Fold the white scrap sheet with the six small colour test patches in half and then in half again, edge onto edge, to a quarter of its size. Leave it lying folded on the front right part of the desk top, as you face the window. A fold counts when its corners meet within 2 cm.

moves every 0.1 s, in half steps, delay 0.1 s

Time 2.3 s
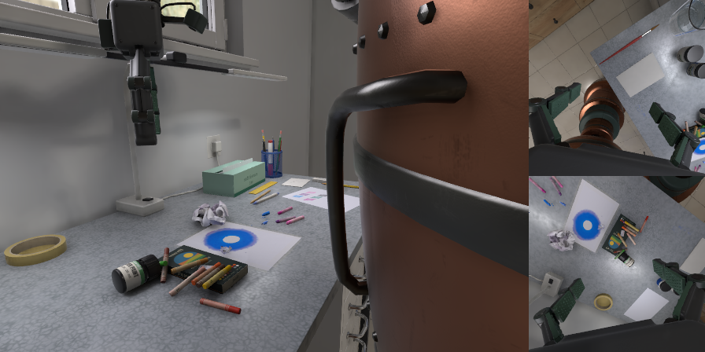C514 R457514370501600500528500404138e524405411 L465528262500600500472500596138e488470176

hold
L500498500
L500494500
Re492496505 L500488500e502490501
Re490492508 L500484500e504484500
Re487490511 L503478499e506478501
Re483490513 L503474499e508474502
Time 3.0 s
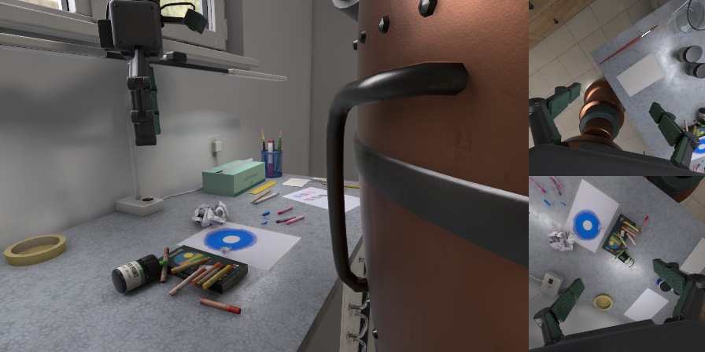C514 R457514370501600500528500404138e524404412 L465526262500600500472500596138e488469176

R501502498e482490515 L500468500e508468502
Re480488518 L500462500e508462502
Re476488521 L500458500e510456503
Re477490523 L503454499e511452502
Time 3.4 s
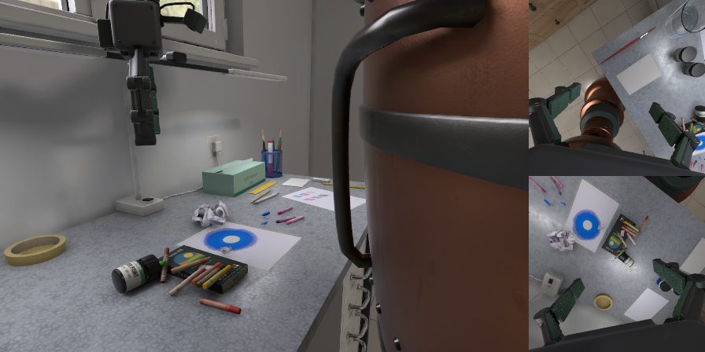C514 R457514370501600500528500404138e521403414 L465521262500600500472500596138e489464176

Re475492527 L500450500e511450502
Re475498530 L502448501e512446503
Re476502532 L500444500e511444504
Re478508533 L500442500e510442503
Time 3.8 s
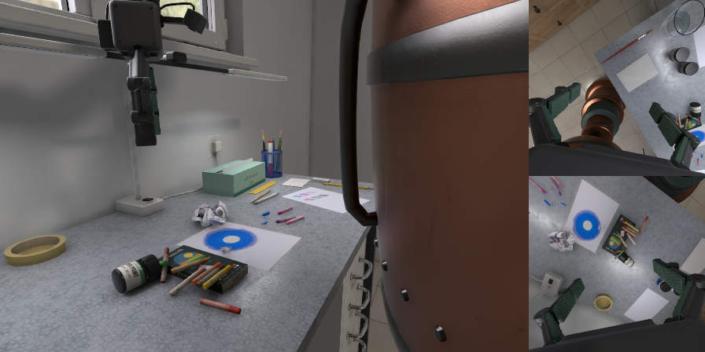C514 R457514370501600500528500404138e517402418 L465514262500600500472500596138e491456177

Re481512533 L500440500e510442503
R501500498e482516534 L500440500e510442503
Re484522535 L501440498e510442503
Re486528536 L501440498e510440503
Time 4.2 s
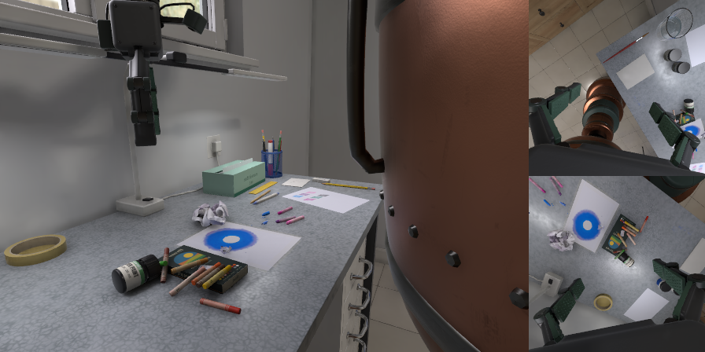C514 R457514370501600500528500404138e513403424 L465504262500600500472500596138e493446177

Re489534533 L503442499e508440502
Re491534530 L500442500e508442502
Re495532525 L500444500e508444502
R499498497e495528520 L500446500e508446502
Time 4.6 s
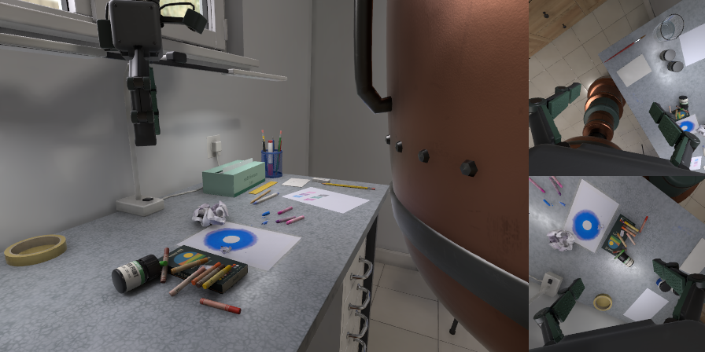C514 R457514370501600500527500404138e511408430 L465494262500600500472500596138e494437177

R501498498500498500500e495524516 L500450500e506448501
Re497518512 L501454498e506454501
Re498512508 L501458498e504460500
R501498498e500508504 L501462498e503464502
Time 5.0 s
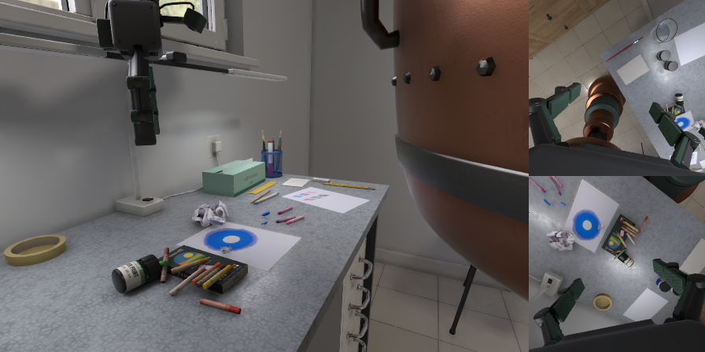C514 R457514370501600500528500404138e510413433 L465486262500600500472500596138e495428178

Re500506504 L500468500e502470501
L500472500e502474501
L500478500
Re500500500 L500482500e502486501
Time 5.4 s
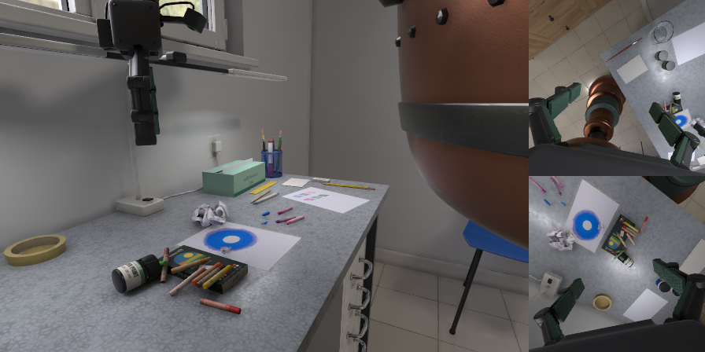C514 R457514370501600500528500404138e510414433 L465481262500600500472500596138e496423178

hold
hold
hold
hold
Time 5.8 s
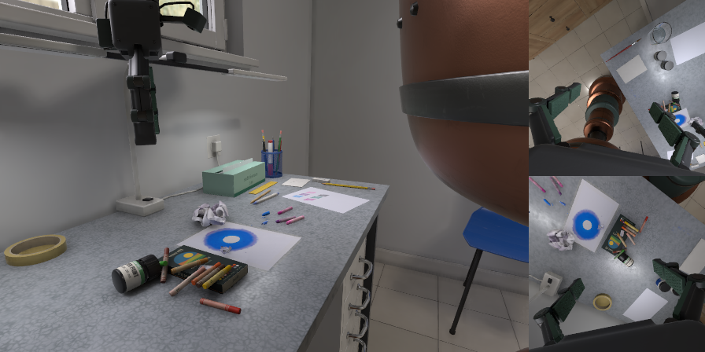C514 R457514370501600500528500404138e510414433 L465479262500600500472500596138e496421178

hold
R503500499
R509506501499498497500
R524518503495494492500
R544532505491488488500
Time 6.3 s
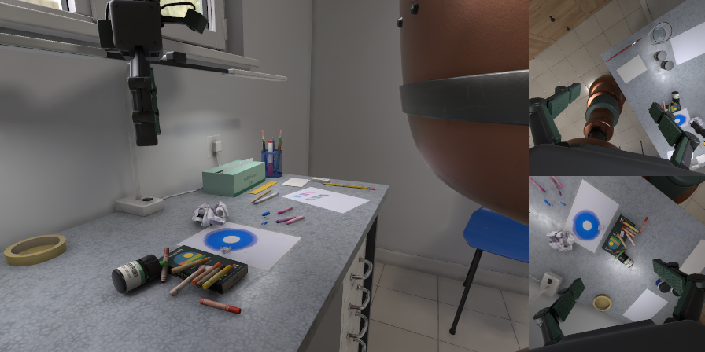C514 R458514370501600500528500404138e510414434 L465479262500600500472500596138e496421178

R564546510486484485500
R587558515480480479500e515468502
R604566520476478478500
R619568527471478478500
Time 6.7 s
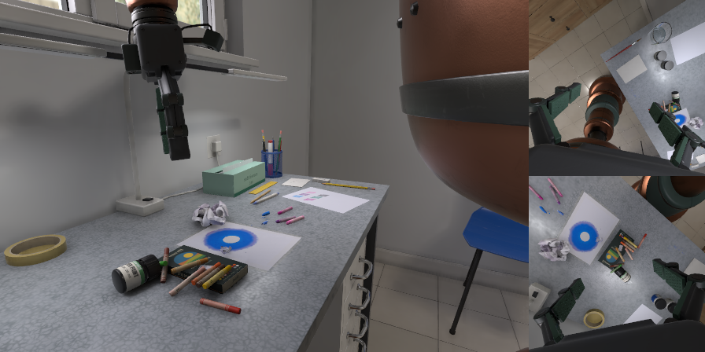C514 R468522372511599492537489408138e512412434 L465479262500600500472500596138e496421178

R628566535467478481500
R634562545467482485500
R634556557467486492500
R632548572472490500500
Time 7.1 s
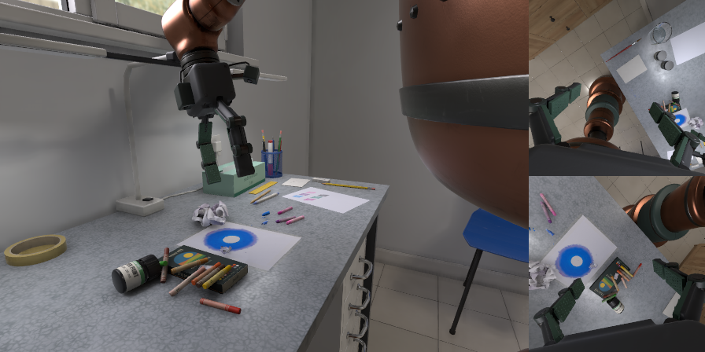C514 R489533377523594477545469417138e516405434 L465478262500600500472500596138e496421178

R624540588479492508500
R616530606488494516500
R607520625497494521500
R600508641509492524500
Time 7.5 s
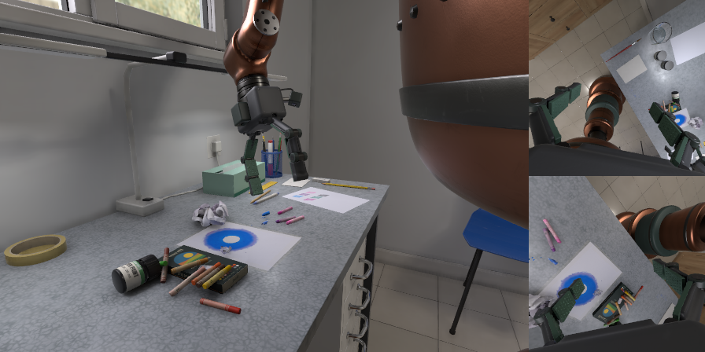C514 R509540391521592467550461423138e518395433 L465479262500600500472500596138e496421178

R593496653520490526500
R587484659527486525500
R578472658531484523500e486456477
R569462653533482519500e486462477
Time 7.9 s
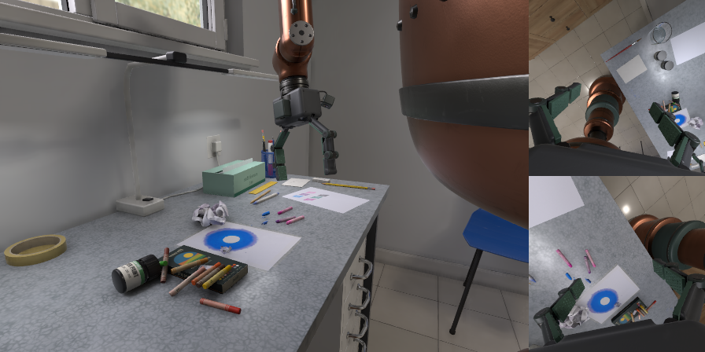C514 R524540415509597476560476423138e516387429 L465479262500600500472500596138e496421178

R559458640535482516500e485468479
R549458620532484512500
R539462595526488506500
R527470565519492504500
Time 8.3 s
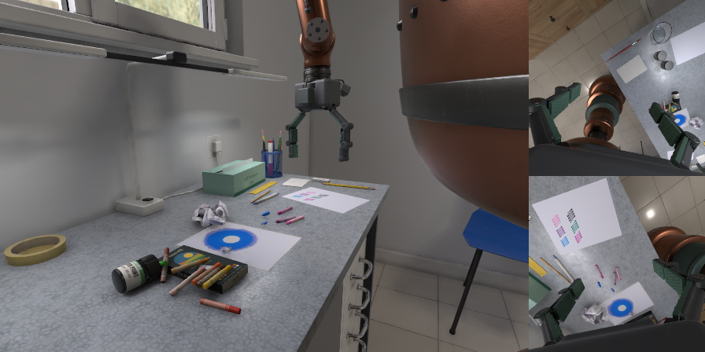C514 R534534437501600494568495427138e514382426 L465479262500600500472500596138e496421178

R515482537
hold
R502498504503498499500
hold
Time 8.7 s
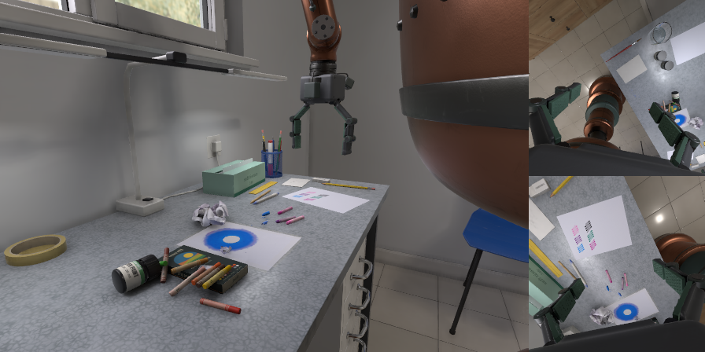C514 R536531443500600500570500429138e513380425 L465478262500600500472500596138e496421178

hold
hold
R502506508500500500492
R505516519500500500476
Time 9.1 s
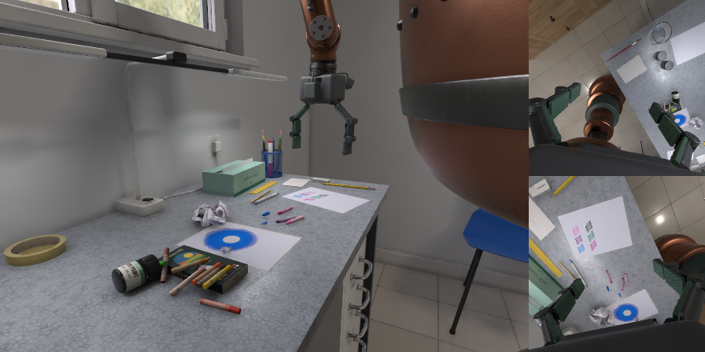C514 R536531443500600500571500429138e513380425 L465478262500600500472500596138e496421178

R507528535
R510538546500500500467
R512544554
R513546557500500500468
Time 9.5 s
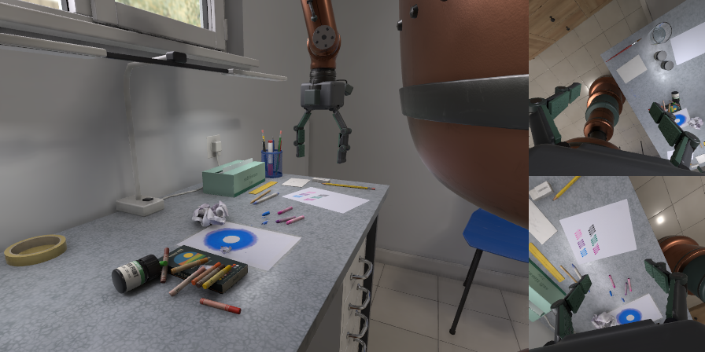C514 R537536449500600500571500429110e515384428 L465478262500600500472500596138e496421178

R512546558
R512546558500500500470
R510548557
R512548558500500500472
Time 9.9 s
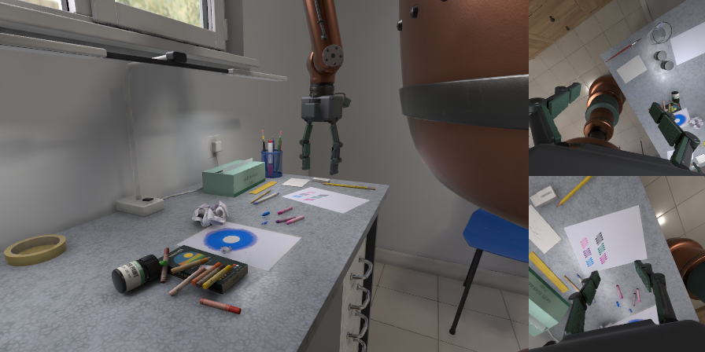C514 R539544458500600499571499429073e521392433 L465478262500600500472500596138e496421178

R513546557
R513544557502500501485
R510536546
R506526534
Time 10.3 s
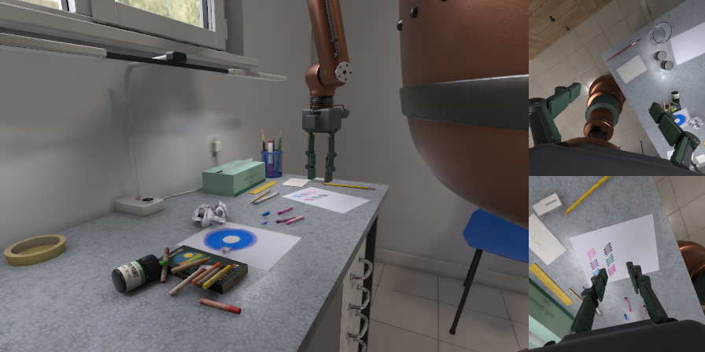C514 R541551467501600500571499429045e526400437 L465478262500600500472500596138e496421178

R502514520
R501506510
hold
hold
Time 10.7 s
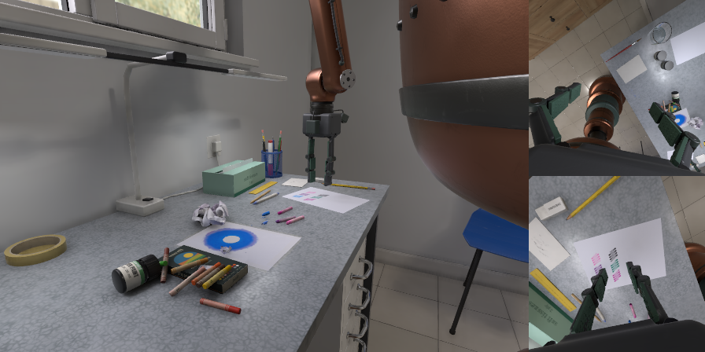C514 R542554470500600500571500429045e529404438 L465478262500600500472500596138e496421178

hold
R498524511
R496548519
R496560519
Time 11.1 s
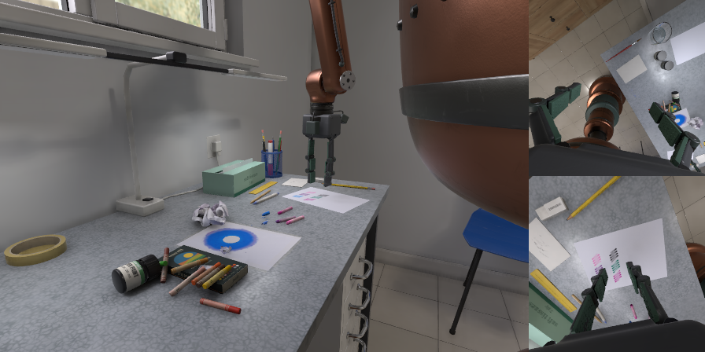C514 R542555471500600500571500429045e529405438 L465478262500600500472500596138e496421178

R497554512
R497536505500500500500
R497522501
hold
